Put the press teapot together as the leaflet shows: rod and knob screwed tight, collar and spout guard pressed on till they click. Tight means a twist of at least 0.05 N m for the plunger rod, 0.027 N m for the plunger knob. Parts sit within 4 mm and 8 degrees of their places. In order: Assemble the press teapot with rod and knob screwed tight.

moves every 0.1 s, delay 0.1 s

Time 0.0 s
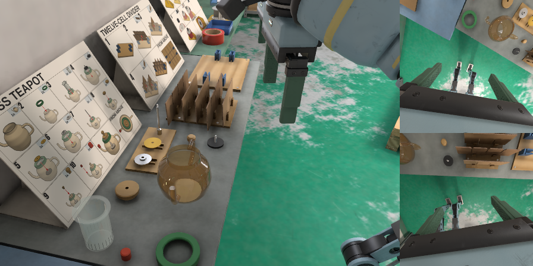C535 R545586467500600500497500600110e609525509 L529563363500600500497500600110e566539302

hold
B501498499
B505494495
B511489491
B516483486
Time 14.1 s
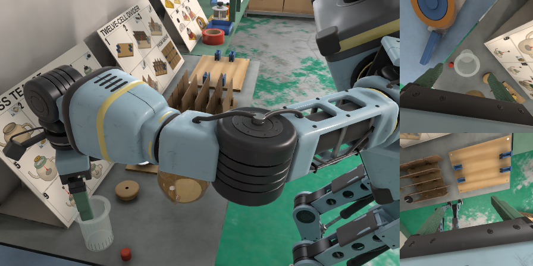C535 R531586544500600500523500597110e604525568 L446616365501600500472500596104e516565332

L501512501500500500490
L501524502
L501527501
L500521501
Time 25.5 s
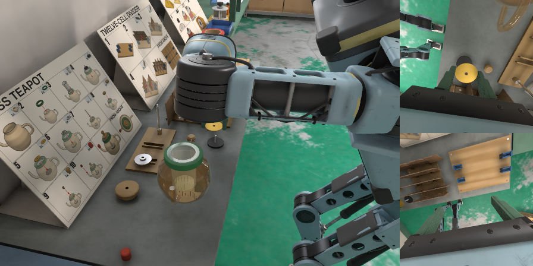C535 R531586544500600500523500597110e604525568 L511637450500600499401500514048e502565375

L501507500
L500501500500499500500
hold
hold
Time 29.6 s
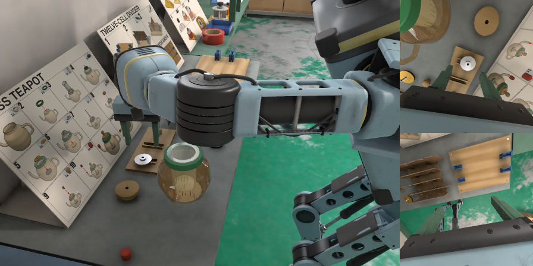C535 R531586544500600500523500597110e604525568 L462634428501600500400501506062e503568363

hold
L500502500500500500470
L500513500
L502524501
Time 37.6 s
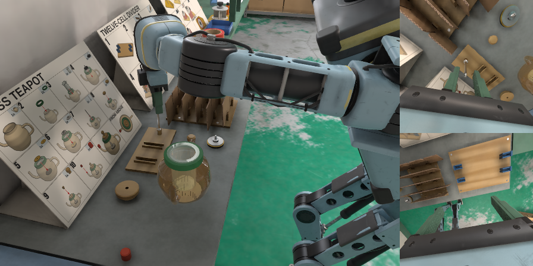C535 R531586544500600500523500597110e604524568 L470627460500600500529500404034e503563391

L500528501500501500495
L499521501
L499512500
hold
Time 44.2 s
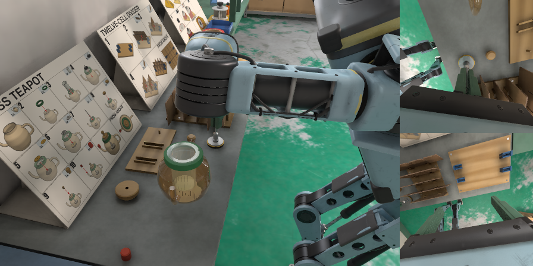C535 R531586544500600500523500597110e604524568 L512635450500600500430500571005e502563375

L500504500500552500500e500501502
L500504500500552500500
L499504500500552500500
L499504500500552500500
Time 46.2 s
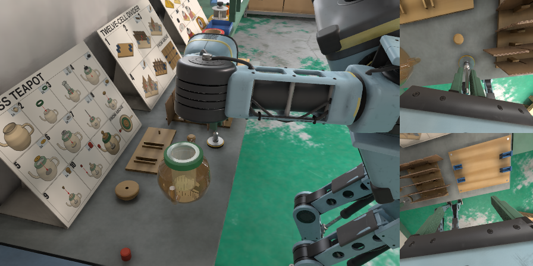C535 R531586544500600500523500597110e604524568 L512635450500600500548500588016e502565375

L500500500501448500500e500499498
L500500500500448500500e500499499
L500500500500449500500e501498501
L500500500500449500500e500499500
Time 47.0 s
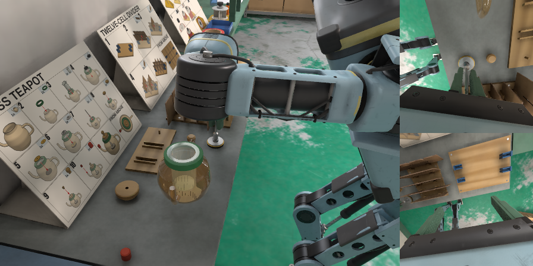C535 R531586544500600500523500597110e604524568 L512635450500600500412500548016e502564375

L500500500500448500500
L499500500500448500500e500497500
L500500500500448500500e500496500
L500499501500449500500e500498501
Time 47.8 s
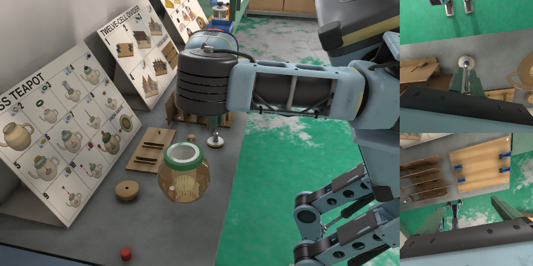C535 R531585544500600500523500597110e604523568 L512634450500600500453500412016e502562375

L499498501500448501500
L500500500500448500500e500498501
L500500500500448500500e501496502
Re500498500 L500500500500448500500e501496501
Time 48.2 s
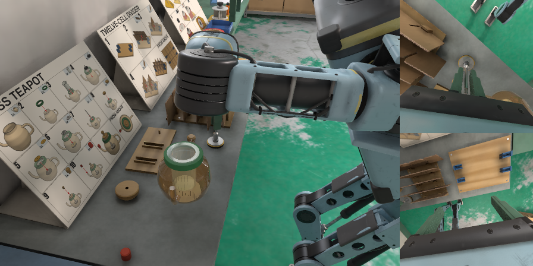C535 R531586544500600500523500597110e604524568 L512635450500600500529500404016e502562376

L500500501500452500500e500496500
L501502499500470499500
hold
L500500500
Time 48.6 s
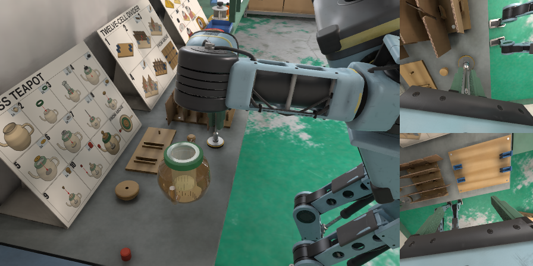C535 R531586544500600500523500597110e604524568 L512635450500600500581500442016e503561376

hold
L500501500500500500484
hold
hold
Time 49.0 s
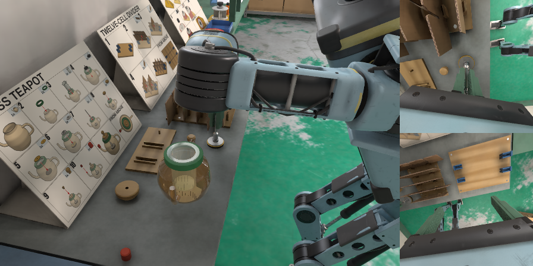C535 R531586544500600500523500597110e604524568 L512635450500600501582500443006e503561376

L500500500
L500500500500502500500
L500502500500508500500
L500504500500518500500
L500504500500533500500
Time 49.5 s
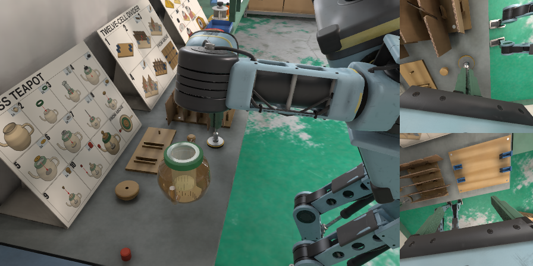C535 R531586544500600500523500597110e604524568 L512635450500600501579500438005e503561376

L500504500500546500500
L500504500500552500500e500502500
L500504500500553500500e500501501
L500504500500553500500e500502501
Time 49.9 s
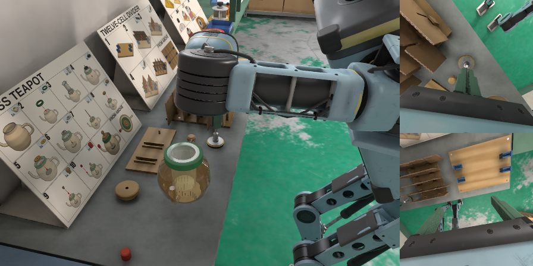C535 R531586544500600500523500597110e604524568 L512635450500600500528500404005e502562376

L500504500500553500500
L500504500500554500500
L500504500500554500500
L500504499500553500500
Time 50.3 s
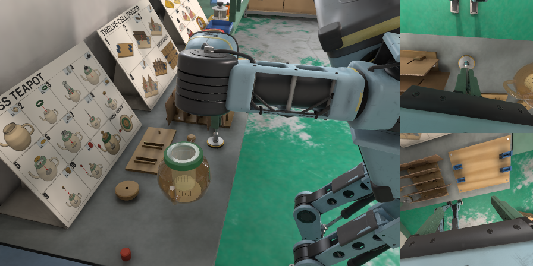C535 R531586544500600500523500597110e604523568 L512635450500600500450500413005e502563376

L500504499500553500500e500501500
L500504499500554500500e500501500
L500504500500554500500e500503501
L500504500500553500500e499504500
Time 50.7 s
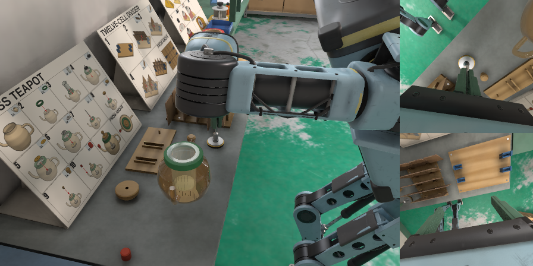C535 R531586544500600500523500597110e604523568 L512635450500600500403500476005e502563375

L500504500500553500500e499503499
L500504499500554500500e500503499
L500504499500554500500e500502499
L500504499500553500500e500503500
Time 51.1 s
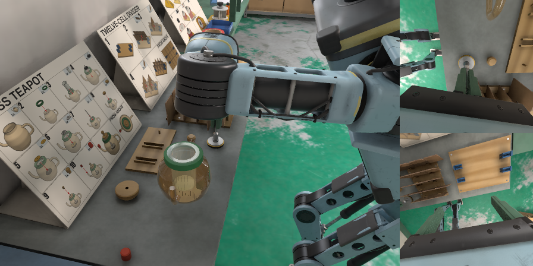C535 R531586544500600500523500597110e604524568 L512635450500600500415500553005e502564375

L500504499499553500500e500503501
L500504500499553500500
L500504499500553500500
L500504499500553500500
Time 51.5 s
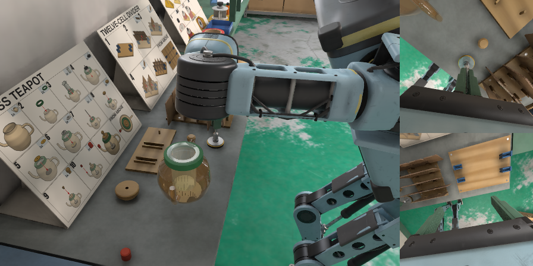C535 R531586544500600500523500597110e604523568 L512635450500600500479500598005e502564375

L500504499500554500500
L500504500500554500500e500500501
L500504500500554500500
L500504500500553500500
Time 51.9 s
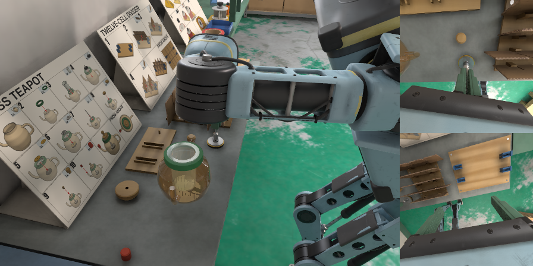C535 R531586544500600500523500597110e604523568 L512635450500600500555500583005e502565375

L500503500500551500500
L500502500500540500500
L500501500500525500500
L500500500500513500500
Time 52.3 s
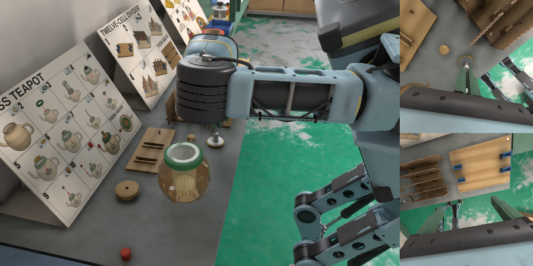C535 R531586544500600500523500597110e604523568 L512635450500600500596500526005e502565375

hold
hold
L499500500500478500514e500497500
L499500500500456500511e500496500
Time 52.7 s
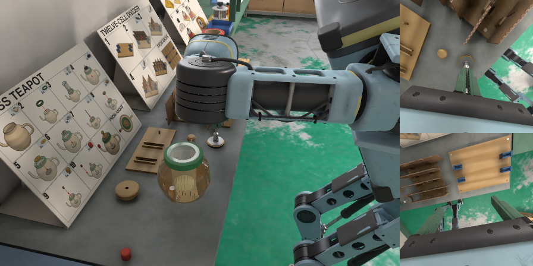C535 R531586544500600500523500597110e604523568 L512635450500600500599500515005e502566375

L500500500500449500500e500497500
L501500500500448500500e500498500
L500500500500448500500e500499500
L500500500500449500500e500499499
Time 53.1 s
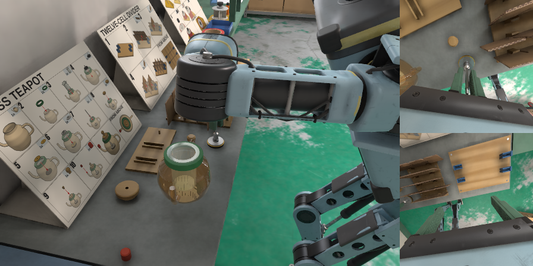C535 R531586544500600500523500597110e604524568 L512635450500600500564500577016e502564375

L500500500500449500500e500499499
L500499500500448500500e500499500
L500499500500448500500e500498499
L500500500500448500500e500498499
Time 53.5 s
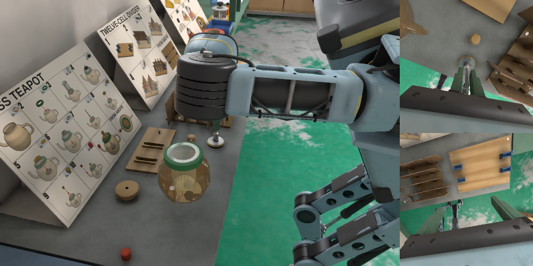C535 R531586544500600500523500597110e604524568 L512635450500600500491500600016e502564375

L500500500500449500500e500498500
L500500500500449500500e500498499
L500500500500448500500
L500500500500448500500
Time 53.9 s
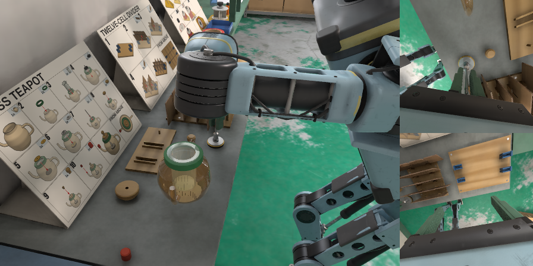C535 R531586544500600500523500597110e604524568 L512635450500600500423500564016e502563375

L500501500500448500500
L500500500500448500500e501497501
Re500499500 L500500500500449500500e501495501
L500500501500449501500
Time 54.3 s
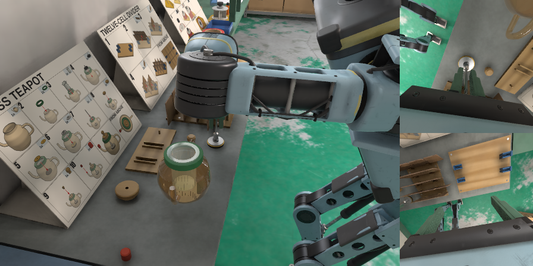C535 R531586544500600500523500597110e604523568 L512635450501600500400500490016e502563375

L501501500500448500500
L499497501500448500500
L500500499500448500500
L500500500500448500500e501495502
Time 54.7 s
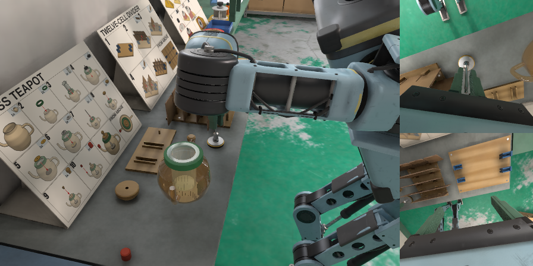C535 R531586544500600500523500597110e604524568 L512635450500600500436500423016e502562376

L500500500500448500500e501494502
L500500500500449500500e500496500
Re500504500 L500501500500449500500e500499500
L500499500500448500500e500497499
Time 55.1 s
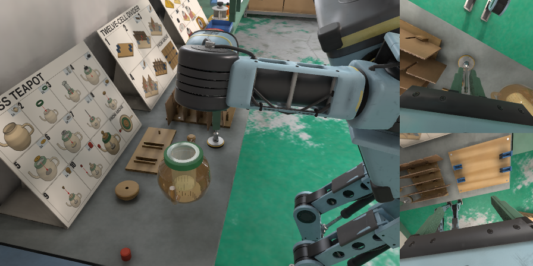C535 R531586544500600500523500597110e604524568 L512635450500600500509500400016e503560376

Re500497500 L499498500500448500500e501495501
L501502499500452499500
L500499501500470500500
hold
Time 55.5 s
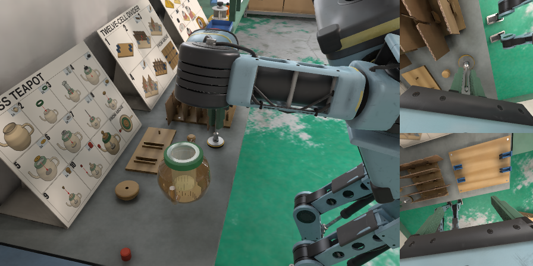C535 R531585544500600500523500597110e604524568 L512634450500600501576501435016e503559376

hold
hold
L499500500500500500484
hold
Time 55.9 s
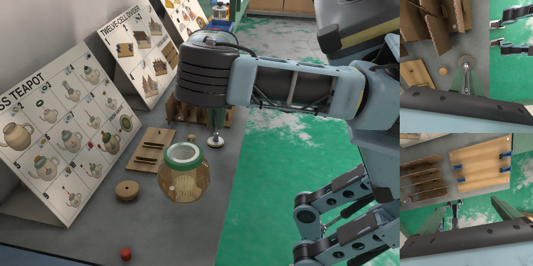C535 R531586544500600500523500597110e604524568 L512635450500600500581500442016e503559376

L500500500
hold
L500500500500501500500
L500502500500508500500
L501503500500518500500
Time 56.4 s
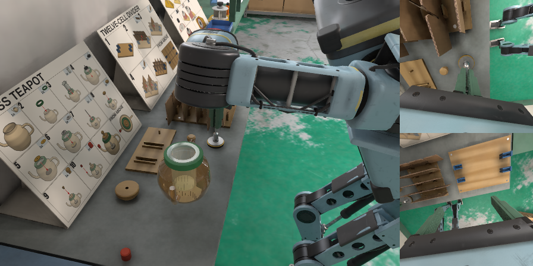C535 R531586544500600500523500597110e604524568 L512635450500600500581500442005e503559376

L501504500500533500500
L500504500500546500500e500503501
Re500500500 L500504500500552500500e500502499
L500504500500553500500e499503498
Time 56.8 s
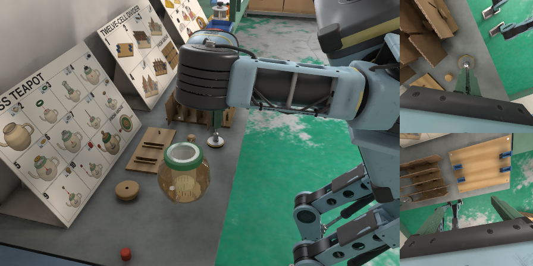C535 R531586544500600500523500597110e604523568 L512635450500600500546500411005e503560376

L500504499500553500500e499505498
L500504499500553500500e500504500
L500504499500554500500
L500504499499553500500
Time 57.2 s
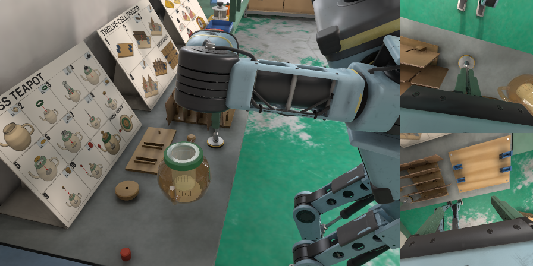C535 R531586544500600500523500597110e604524568 L512635450500600501469500405005e503561376

L501504499499553500500
L501504499500553500500
L500504499500553500500e500502501
L500504499499552500500e500500502
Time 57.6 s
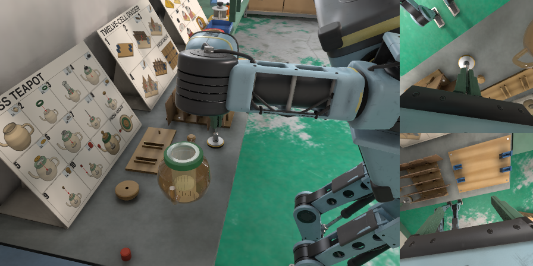C535 R531586544500600500523500597110e604523568 L512635450500600500410500457005e502563375

L500504499499553500500e499502499
L500504499500553500500e499504498
L500504499500553500500e500504500
L500504499500553500500e500502500
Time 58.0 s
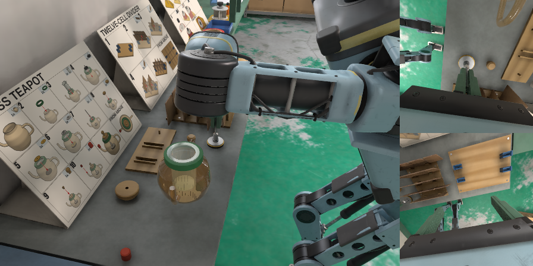C535 R531586544500600500523500597110e604525568 L512635450500600500406500535005e502563375

L500504499500553500500e500503500
L500504499499553500500e499504499
L500504499499553500500e500503501
L500504499500552500500e500503500
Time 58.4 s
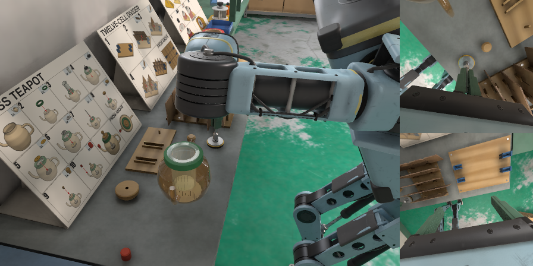C535 R531586544500600500523500597110e604524568 L512635450500600500460500592005e502563375

L500504499500553500500
L500504500500552500500
L500504500500553500500
L500504500500553500500
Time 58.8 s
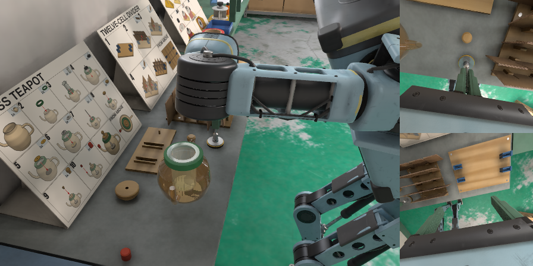C535 R531586544500600500523500597110e604524568 L512635450499600500538500592005e502564375

L500504500500553500500e500501500
L500504500500550500500e500499501
L500502500500538500500
L500501500500525500500
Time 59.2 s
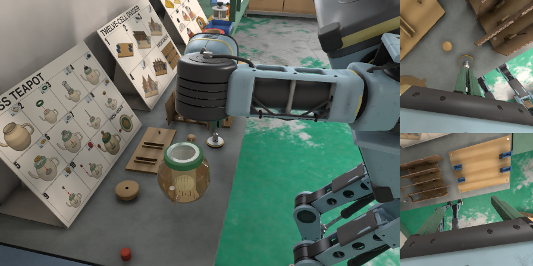C535 R531586544500600500523500597110e604524568 L512635450500600500592500538005e502564375

L500500500500513500500
hold
hold
L500500500500478500515
